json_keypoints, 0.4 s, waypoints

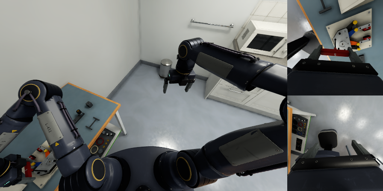R 394 -206 370, 0 0 -100, 0 -100 0, 110. L 115 557 147, 0 -2 -100, 81 58 -1, 83. Base. Camera 48 -5 773, 62 -5 -78, -8 -100 0
{"right": {"points": [394.6, -206.4, 490.2, 394.4, -141.4, 370.1, 394.3, -271.4, 370.2]}, "left": {"points": [115.3, 559.6, 266.8, 157.2, 587.3, 146.2, 73.3, 527.0, 147.4]}, "base": [0.0, 0.0, 0.000]}

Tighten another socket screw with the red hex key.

{"right": {"points": [394.5, -206.4, 490.2, 394.4, -141.5, 370.2, 394.3, -271.5, 370.3]}, "left": {"points": [113.3, 557.8, 267.5, 113.7, 603.4, 147.1, 115.5, 510.0, 148.0]}}
